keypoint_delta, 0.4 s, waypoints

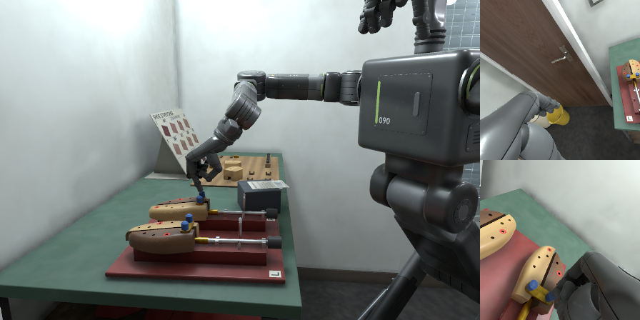R -100 248 788, -1 100 0, -100 -1 7, 0, tips 21 44 80, 17 50 125, 6 44 75, -10 40 67, -22 39 59. L 217 -84 464, 0 100 0, 88 0 48, 96, tips 15 12 123, 21 -106 124, 4 -106 125, -13 -107 122, -28 -104 102. Base. Camera 361, 0 22 98, 100 0 0

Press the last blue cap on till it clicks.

R499500501503500499503501499t500500500i499501500m500500500r500500500l500500501 L499500500500501499499500501 B500501500
